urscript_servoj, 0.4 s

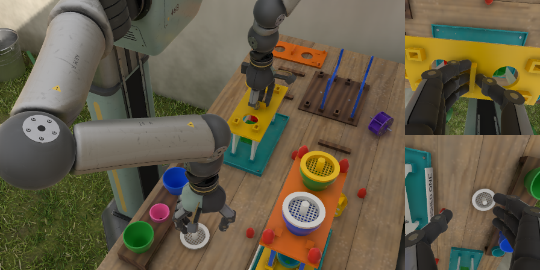R joints 97 71 -124 131 -67 -16 -49, 337 -331 141, 0 0 -100, -97 -26 0, 65, tips 0 -42 144, 23 41 146, 0 41 146, -23 41 146. L joints 101 12 -123 132 -64 -10 -66, 309 89 158, 0 8 -100, -1 -100 -8, 5, tips 0 12 143, 23 -11 146, 0 -11 147, -23 -11 147. Torso joints 769. Base. Camera 553 -768 943, -31 62 -72, 90 43 -1
servoj([1.6949, 1.2452, -2.1690, 2.2933, -1.1693, -0.2829, -0.8520]) # right
rq_move(123) # right
set_thumb([0.000, -0.042, 0.144]) # right
set_index([0.023, 0.041, 0.146]) # right
set_middle([0.000, 0.041, 0.146]) # right
set_ring([-0.023, 0.041, 0.146]) # right
servoj([1.7670, 0.2031, -2.1532, 2.3043, -1.1087, -0.1701, -1.1485]) # left
rq_move(245) # left
set_thumb([0.000, 0.012, 0.143]) # left
set_index([0.023, -0.011, 0.146]) # left
set_middle([0.000, -0.011, 0.147]) # left
set_ring([-0.023, -0.011, 0.147]) # left
set_torso([0.769])
set_base([0.000, 0.000, 0.0000])

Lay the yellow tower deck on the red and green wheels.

servoj([1.6959, 1.2460, -2.1687, 2.2953, -1.1705, -0.2832, -0.8507]) # right
rq_move(122) # right
set_ring([-0.023, 0.041, 0.147]) # right
servoj([1.7999, 0.2247, -2.1230, 2.3286, -1.1246, -0.1270, -1.0879]) # left
rq_move(195) # left
set_thumb([0.000, 0.027, 0.145]) # left
set_index([0.023, -0.020, 0.146]) # left
set_middle([0.000, -0.021, 0.146]) # left
set_ring([-0.023, -0.021, 0.146]) # left
set_base([0.000, 0.000, 0.0002])
